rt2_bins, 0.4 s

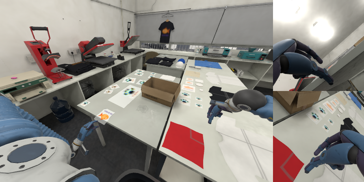R 620 -159 202, -9 9 -99, 99 9 -8, 17, tips 17 18 144, 15 67 142, 6 33 80, -9 31 70. L 342 588 -10, 98 0 -20, -20 0 -98, 24, tips 16 -13 145, 15 -70 142, 6 -35 80, -9 -32 71. Camera 76 47 648, 73 41 -54, 49 -87 0

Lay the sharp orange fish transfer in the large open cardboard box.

0 128 128 128 128 128 128 215 128 128 128 128 128 128 128 128 128 128 128 128 157 129 128 128 128 128 202 128 128 128 128 128 128 128 128 128 128 128 128
